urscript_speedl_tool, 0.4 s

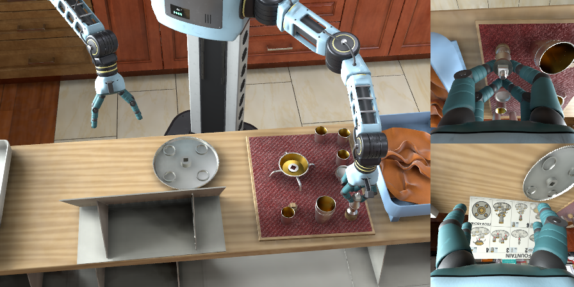R -285 1319 1154, 11 88 -46, 97 0 24, 112, tips 19 -66 131, 19 66 131, -19 66 131, -19 -66 131. L 406 1428 963, 0 100 0, -100 0 -4, 12, tips 19 15 130, 19 -13 130, -19 -5 130, -19 5 130. Base. Camera 1525, 0 78 63, 100 0 0

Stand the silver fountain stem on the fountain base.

speedl(in_tool([0.000, 0.000, 0.000, 0.00, 0.00, 0.00]), a=5) # right
rq_move(0) # right
set_thumb([0.000, 0.000, 0.000]) # right
set_index([0.000, 0.000, 0.000]) # right
set_middle([0.000, 0.000, 0.000]) # right
set_ring([0.000, 0.000, 0.000]) # right
speedl(in_tool([-0.001, 0.001, -0.031, 0.00, 0.00, 0.00]), a=5) # left
rq_move(255) # left
set_thumb([0.000, 0.000, 0.000]) # left
set_index([0.000, 0.000, 0.000]) # left
set_middle([0.000, 0.000, 0.000]) # left
set_ring([0.000, 0.000, 0.000]) # left
set_base([0.000, 0.000, 0.000])
